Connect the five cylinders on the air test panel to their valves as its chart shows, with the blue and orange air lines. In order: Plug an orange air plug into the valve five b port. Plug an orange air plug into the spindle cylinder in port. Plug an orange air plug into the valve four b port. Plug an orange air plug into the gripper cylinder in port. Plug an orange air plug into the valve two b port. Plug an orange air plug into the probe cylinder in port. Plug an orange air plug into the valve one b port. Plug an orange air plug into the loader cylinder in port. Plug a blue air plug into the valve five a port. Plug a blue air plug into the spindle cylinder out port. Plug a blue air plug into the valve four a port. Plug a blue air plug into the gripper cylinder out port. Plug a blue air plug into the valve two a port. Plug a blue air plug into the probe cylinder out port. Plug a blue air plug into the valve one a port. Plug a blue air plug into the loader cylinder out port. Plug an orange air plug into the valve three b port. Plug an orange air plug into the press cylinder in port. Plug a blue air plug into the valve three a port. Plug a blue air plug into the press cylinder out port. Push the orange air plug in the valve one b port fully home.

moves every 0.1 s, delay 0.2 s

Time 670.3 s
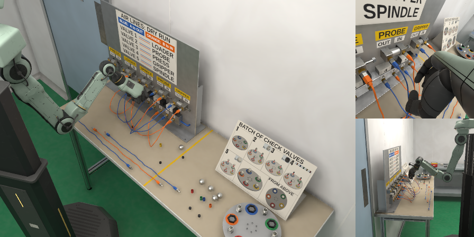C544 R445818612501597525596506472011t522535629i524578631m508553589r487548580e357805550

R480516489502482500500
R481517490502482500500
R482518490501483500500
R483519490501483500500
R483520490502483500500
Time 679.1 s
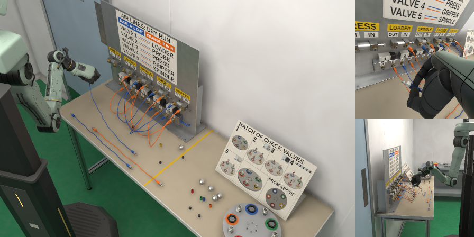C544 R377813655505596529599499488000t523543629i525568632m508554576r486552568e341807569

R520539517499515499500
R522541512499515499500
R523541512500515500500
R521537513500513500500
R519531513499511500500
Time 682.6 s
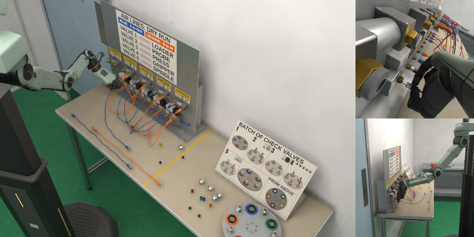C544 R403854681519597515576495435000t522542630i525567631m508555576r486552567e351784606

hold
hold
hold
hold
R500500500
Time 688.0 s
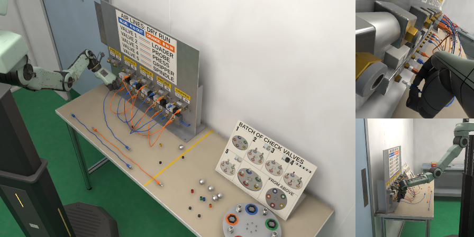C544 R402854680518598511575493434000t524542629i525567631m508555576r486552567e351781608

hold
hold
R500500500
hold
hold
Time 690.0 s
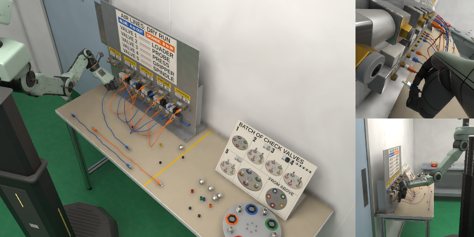C544 R401853679521597509572491432000t524542629i525567631m508555576r486552567e351791607

R504499504501497499500
R504500503
R503500503
R503500503
R503500504
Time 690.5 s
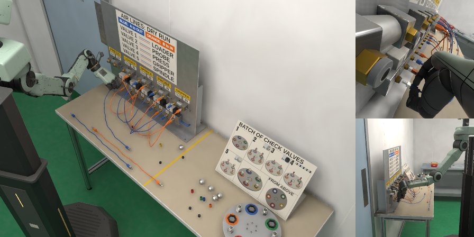C544 R403853681522597511575491434000t524542629i525567631m508555576r486552567e351790608

hold
Rr500500501
Rt501512494i502489494
Rt501514492i502487492
Rt502517491i503484490
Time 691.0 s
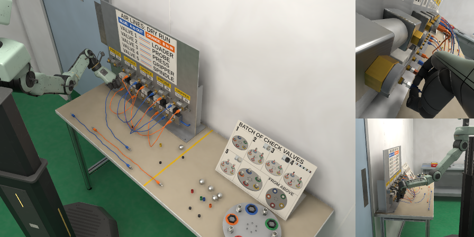C544 R404853682522597511575491434000t523542629i525567631m508555576r486552567e352789609

R502500503499500501500t503519490i504483489
R504499505499501502500t503520489i504482488
R505499506
R504500506
R505499507500501500500
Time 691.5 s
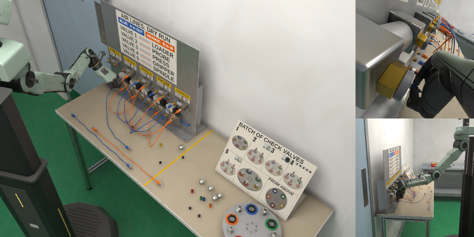C544 R405853683520597510574491434000t523542629i524568631m508555576r486552568e353786611

R505499508
R506499509
R507499509
R506498509
R500501501500500500500
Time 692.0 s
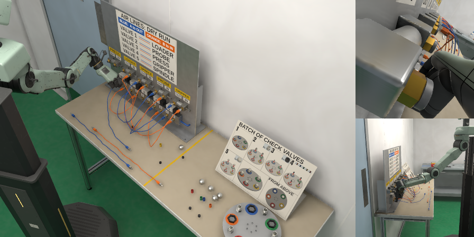C544 R406853684520597509573491433000t521543629i524568631m508555576r486552568e354781615

R500501500t504519489
hold
hold
hold
hold
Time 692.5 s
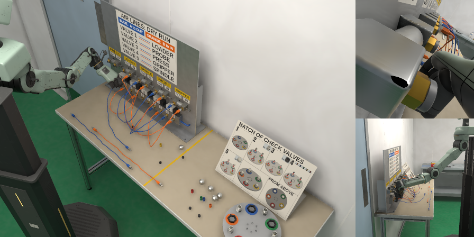C544 R406853684521597509573491433000t521543629i525568631m508555576r486552568e354782614

R500501500
R499501499
hold
hold
Rt503515492i503486492
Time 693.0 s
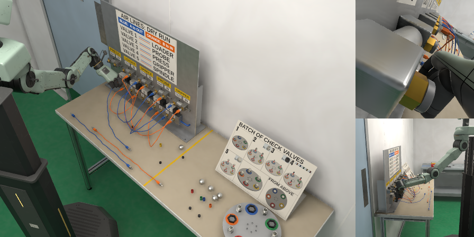C544 R406853684521597509573491433000t521543629i525568631m508555576r486552568e354783614

Rt501505498i501495498
Rt499499500i498500500
hold
Rt499498500i498501499
Ri500501500
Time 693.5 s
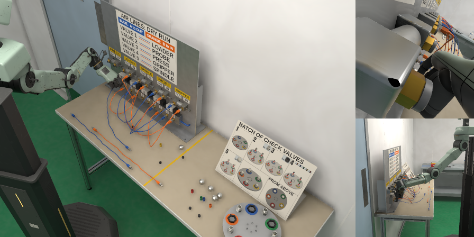C544 R406853684520597509573491433001t521542629i525569632m508555576r486552568e354782614

Rt500496500i499503500
Rt501494500i499507500m500499504r500499503
Rt501497499i499506499m500499507r500499506
Rt501500499i500503499m500500507r500499506
R499499499t501502500i500499500m500500507r501499506
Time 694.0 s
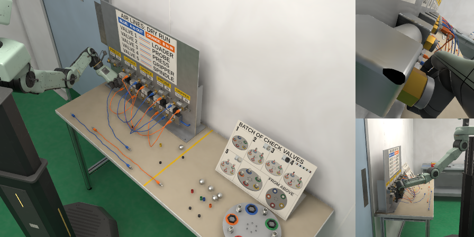C544 R406853684520597509573491433008t521537629i524575631m508554579r486551570e354783614

R495497496500497500500i500499500m500499506r501499505
R491495492500494500500i500499500m500500503r501498505
R489493488500493500500m500500502
R487492485500493500500m500500502r500499502
R485491484500493500500
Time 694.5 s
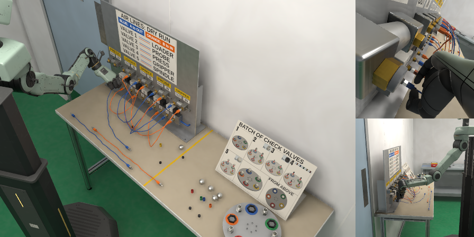C544 R402851681519598510578491438006t522539629i524575631m508553587r487549579e351792606

R485488483500492500500
R486483481500491500500m500500501
R486479480501491500500
R490475479501491500500t500496500i500503500
R497471477500490500500t500492501i499507500
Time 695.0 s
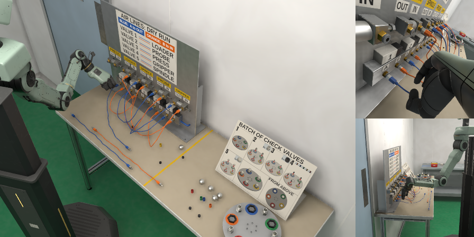C544 R394843671517597515587492451006t522539629i524575631m508553589r487548580e346806590

R503469476500489500500t500489501i499510500
R508467473500489500500t500491500i499509500
R511466469500488501500t500495499
R514470464500489501500
R516477459500492500500
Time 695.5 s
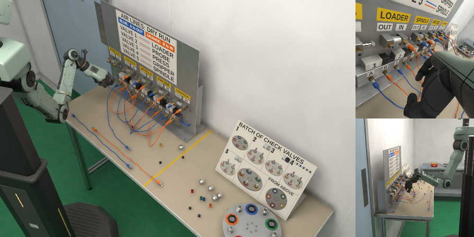C544 R395828659513597519595493468022t522528629i523585631m508553589r487548580e346812579

R517489456500496500500
R518500454500501500500
R517509454500507501500
R516515455501511501500
R516519457501514500500
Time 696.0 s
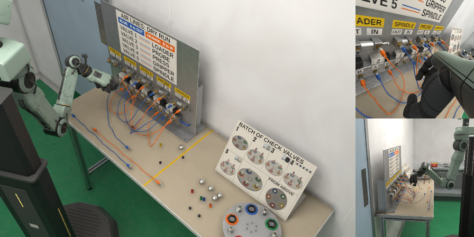C544 R405822633510597521596495474023t522527629i523586631m508553589r487548580e347819559

R515522458500516500500
R514523458500517500500
R515523458500518500500
R515522459500518500500
R514522460500518500500
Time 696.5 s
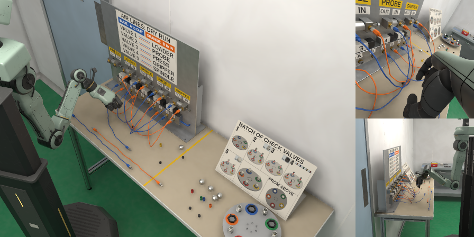C544 R414833609515597519585497447024t522527629i523586631m508553589r487548580e344822543

R513522462500518500500
R512521464500518500500
R512519465500518500500
R512519465500518500500
R512519466500518500500
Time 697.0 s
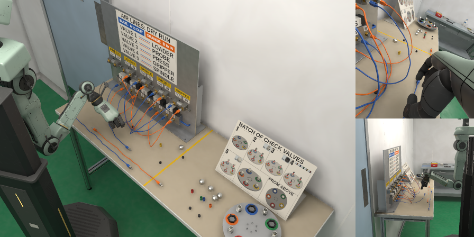C544 R421845588520597514562499422024t522527629i523586631m508553589r487548580e341822536

R512519467500518500500
R511518471500518499500
R510518475500517499500
R507517482500515500500
R504516489499513500500
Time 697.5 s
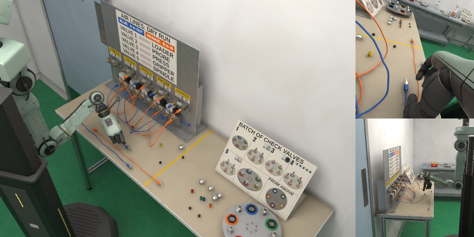C544 R428856570524597509532500405024t522527629i523586631m508553589r487548580e340822535

R502514496499510500500
R500512499500507500500
R499507500500504500500
hold
hold
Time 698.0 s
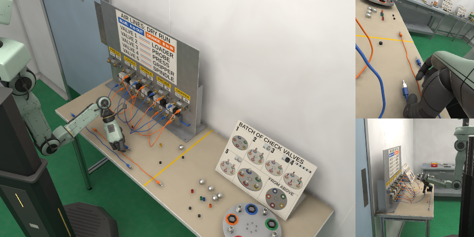C544 R429863567525597504516500401024t522527629i523586631m508553589r487548580e343822537

R508506502
R515512504500500499500
R511513503
R503512501
R500509500
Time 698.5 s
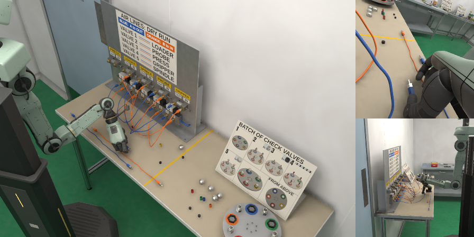C544 R433867568525597504516500401024t522527629i523586631m508553589r487548580e345822539

R499507499
hold
R500502500
Rt500502500i500498500
Rt500505500i500495500
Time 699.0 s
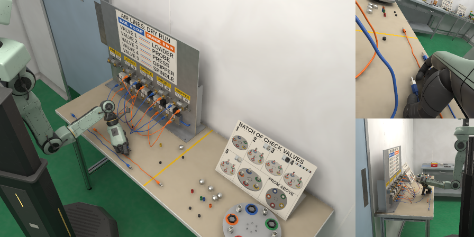C544 R433870568526597504516500401023t522527629i523586630m508553589r487548580e345822539

hold
Ri500495500
Ri501495500
Rt500502500i501495500
Rt500502500i501495500
Rt500503500i500495500
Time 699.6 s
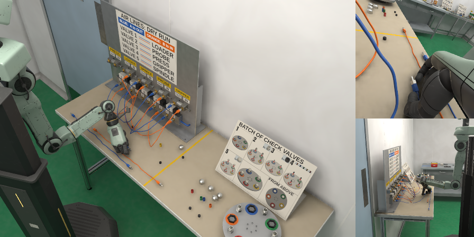C544 R433870568526597504516500401015t522531629i523579630m508553589r487548580e345822539

Rt500504500i500495500
Rt500502499i500497499
Rt500502499m500500498r500500498
Rt500504499i501497498m500500497
Rr500500497
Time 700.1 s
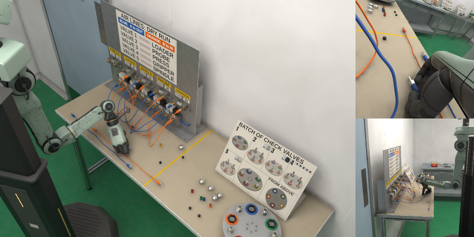C544 R433870568526597504516500401010t523534628i524573630m508553589r487548580e345822539

R500497500m500500497r500501497
R500493500i500498500
R499489502t500503499i500497500m500500497r500501498
R497487503t500503499i500496499r500500498
R497487503t500504499i501496499m500500497r500500497
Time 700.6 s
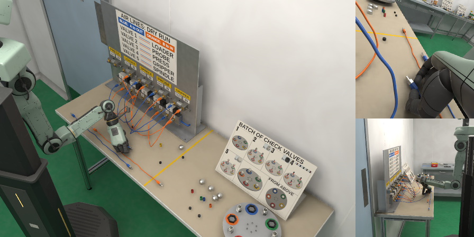C544 R433868568526597504516500401005t523537628i524571629m508553585r487549575e345822539

R498488503t500505499i501495499m500500497
R499493502i501495499m500500497r500501497
Rt501506498i501495498m500500497
Rt501508497i501494497r500501498
Rt501509497i501493497m500501498r499501498
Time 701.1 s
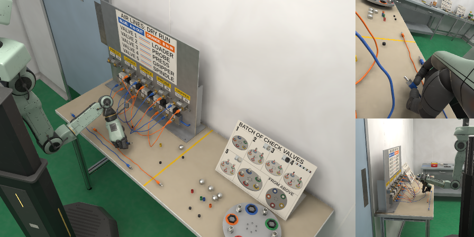C544 R431863570526597504516500401002t522540628i525568630m508553580r487550571e345822539

Ri501492497m500501498r499501498
Ri501492496m500501498r500501498
R501504498t501509496m500500498
R504513496
R504517495
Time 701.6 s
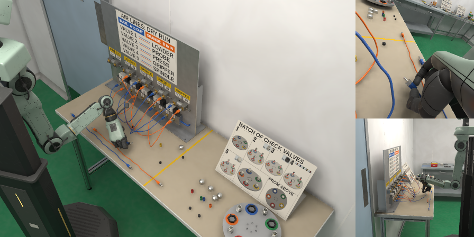C544 R431863569526597504516500401001t522540629i525567630m508554577r486552568e345822539

R502514497t502510495i502491495r500500499
R500509499t501505498i501495498
Rt500499500i500499500r500500501
Ri500501500r500500501
Ri500502500
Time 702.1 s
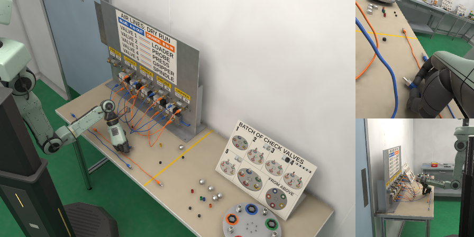C544 R433869568526597504516500401001t522540629i525567630m508554576r487552567e345822539

Rt500499500
Rt500498500i500502500
Rt500495500i499505500
hold
Ri499502500
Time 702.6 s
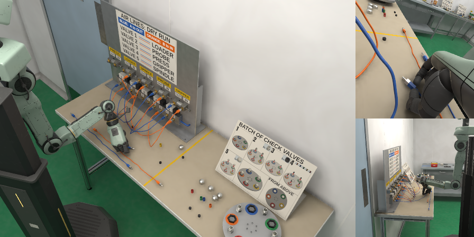C544 R433870568526597504516500401004t522539629i525569630m508554576r487552568e345822539

Rt499500500i500501500m500500502r500499501
R502500500t500502500i500501500m500499506r500498505
R505501500t500501500i500502500m500499513r500497511
R506501500i500500501
Rt500502499i500497499m500500506r500499505
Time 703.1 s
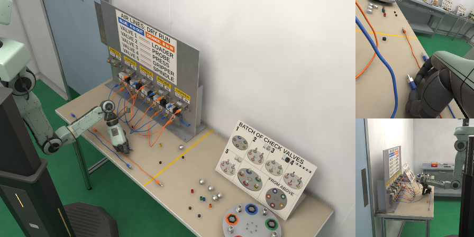C544 R433870568526597504516500401009t522536629i524574630m508553580r487550571e345822539

R501501500t500503499i500496499m500500498r500500498
Rm500500496
Rt500503499i500497499r500500497
Rt500503499i500497499m500500498r500501498
Rt501504499i501497499
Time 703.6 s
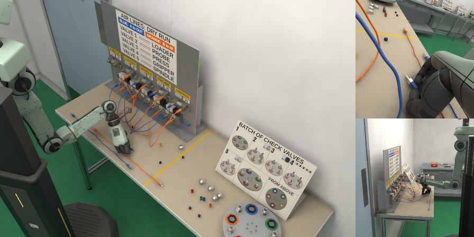C544 R434870568526597504516500401005t522537628i524571630m508553585r487548576e346822539

R500499500i501497499m500500498r500501499
R500497500i501497499m500500498r500500498
R500494501i500498500
R499490502t500503500i500497500m500500499
R497487503t500504499i500497499m500500499r500501499
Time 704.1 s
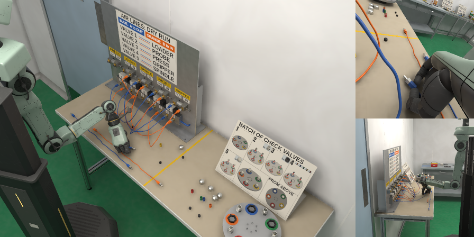C544 R434869568526597504516500401002t523540627i525569629m508553583r487549574e346822540

R497486503t500505499i501495498m500500498r500501499
R498488503t500505499i501494498r500501498
R498493501500500501500t500506498m500501498
Rt501507497i501493497m500501498r500500498
Rt501508497i501492496m500501497r500501498
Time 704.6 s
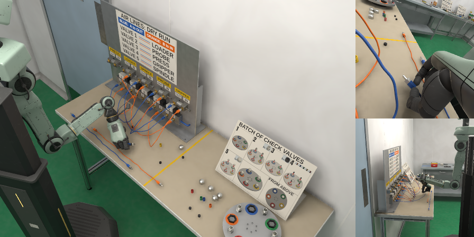C544 R433863569526597504516500401000t522541628i525568630m508553581r487550571e346822540

Rt501509497r500501498
Rm500500498r500501498
hold
hold
R501501501500497500500
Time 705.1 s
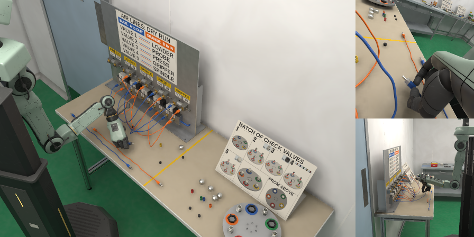C544 R433863569525597504516500401000t522542629i525567631m508554577r487551568e346822540

R502502501500494501500
R502502501500491502500
R502503501500489502500
R503504502499488502500
R503504502499486502500
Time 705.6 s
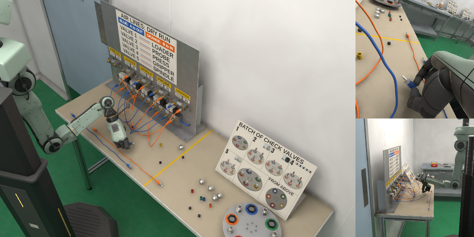C544 R434863570522597506526500403000t522542629i525567631m508554577r487552568e344822538

R502505501499485502500
R502505501499486502500t502510495i502490495m500500499r500500499
R502505500499488502500t502509495i502491495
R501505500499490501500t502508496i502492496
R500506500500494500500
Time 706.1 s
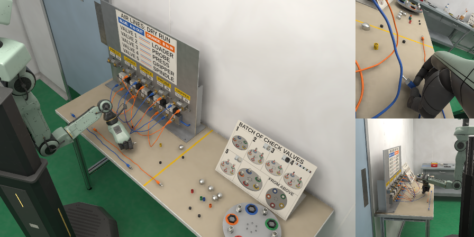C544 R435866571516598509550500413000t522542629i525567631m508554576r487552568e341822535

R500508500t501506497i501494497
R500506500500500500500t500502499i500498499
Rt500499500i499500500
Ri500501500
Rt500499500i500501500
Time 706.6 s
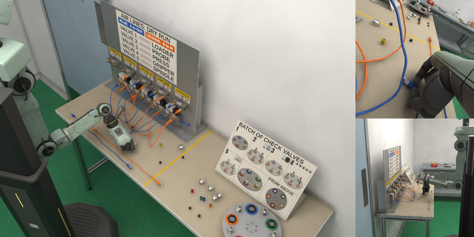C544 R435869571514598510556500417000t522542629i525567631m508554576r487552567e340822534

Rt500499500i500502500
Rt500496500i500504500
Rt500492502i499510500m500499504r500499504
Rt500492500m500499508r500499506
Rt500496500i499505500m500499510r500499506
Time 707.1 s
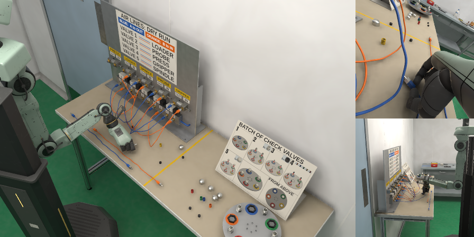C544 R435869571514598510556500417004t523539629i525571631m508554576r487551567e339822534

R500499500t500501499r500499507
R500493500m500500505r500499506
R499487500t500502500m500500503r500498505
R495484497m500500503
R492485494
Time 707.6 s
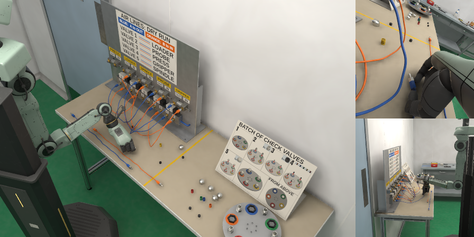C544 R435867571514598510556500417011t522535629i524578631m508552587r487549578e340822534

R494491496
hold
hold
hold
R501500500500503500500t500498500i500502500
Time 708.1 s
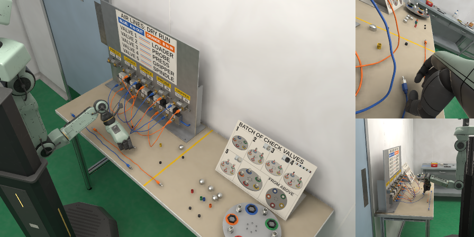C544 R432862569514598510556500417010t522535629i524578631m508552590r487548579e338822533

R501499500500507500500t500497500i499503500
R501499501500511500500
R501500502500515500500
R501500502500517500500
R501500501499516501500
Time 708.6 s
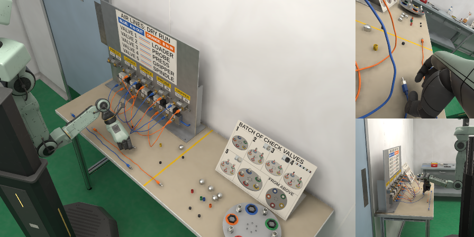C544 R433862569516598508545500411014t522533629i523580631m508552590r487548579e342822537

R501500501500512501500
R501500501500507500500
R501500500
hold
hold
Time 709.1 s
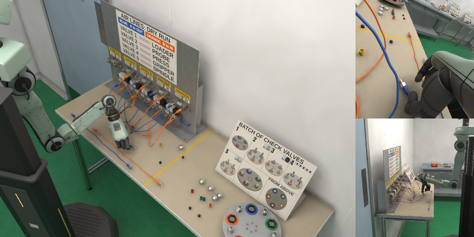C544 R434862570517598504524500403015t522533629i523581631m508552590r487548579e348822541

R507507501
R513513503500500501500
R510514502
R503512501
R499509500
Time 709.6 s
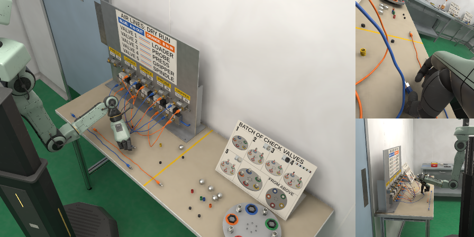C544 R437866571516599504524500403015t522532629i523581631m508552590r487548579e350821543

R499507500
R500504500
hold
R500501500t500502500i500498500
Rt500505500i501495500
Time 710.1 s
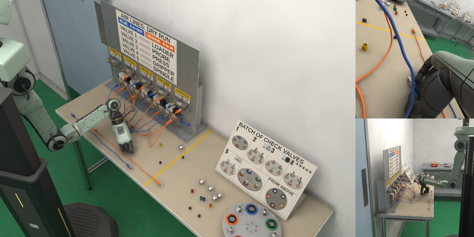C544 R437870571516599504524500403015t522533629i523581631m508552590r487548579e350821543

hold
Ri501495500
Ri501495500
Rt500499499i500497499
Rt501506497i501492496m500500497r500501498
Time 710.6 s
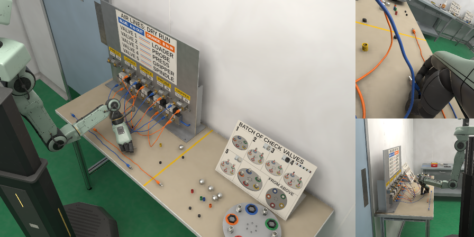C544 R437870571516599504524500403008t522537629i524575631m508552590r487548579e350821543

Rt501513493i502487492m500499496r500500496
Rt502516493i503487493
R500497500t501512495i502489496m500500496r500500497
R500493500t502513495i502489496m500500496r500500497
R498489501m500500496r500500497
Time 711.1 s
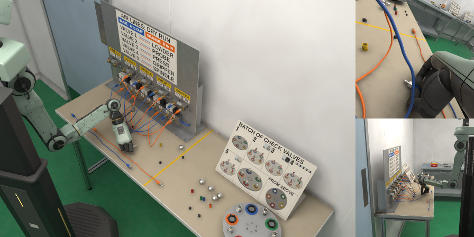C544 R437870571516599504524500403000t523541626i525569627m508551586r487548576e350821543

R496487501t501510496i501491496m500500496r500501497
R496487501t501506498i500495498m500500496r500501497
R497489501m500500496r500501497
R498493501m500501497r500501497
Rt501507497i501492497m500501498
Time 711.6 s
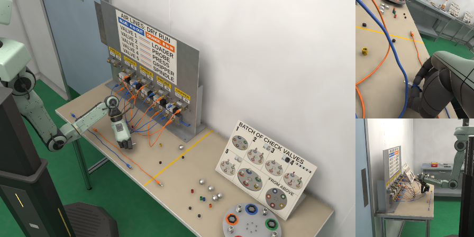C544 R436864571516599504524500403000t522542627i525569630m508552579r487549571e350821543

hold
Rt501508497m500502499r500502499
hold
hold
hold
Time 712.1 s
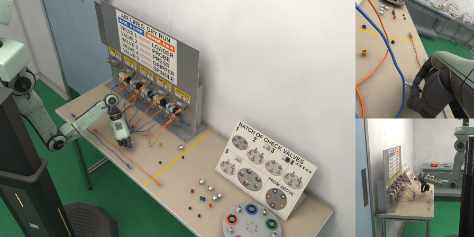C544 R435863571516599504524500403000t522542628i524568630m508554576r487551568e350821543

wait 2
R500499500
R500494500e500494500
R500485500e500485500
R500478500e500479500
R500475500e501478500
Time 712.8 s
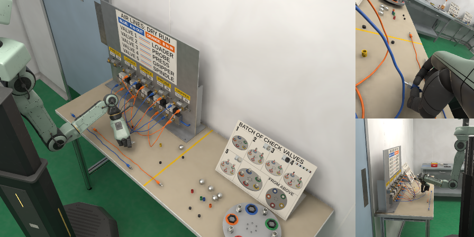C544 R435861571516599504524500403000t522542628i524568630m508554576r487552568e350818543

R500476500e501479501
R500480500e500480500
R501487500e499481499
R500495500
hold
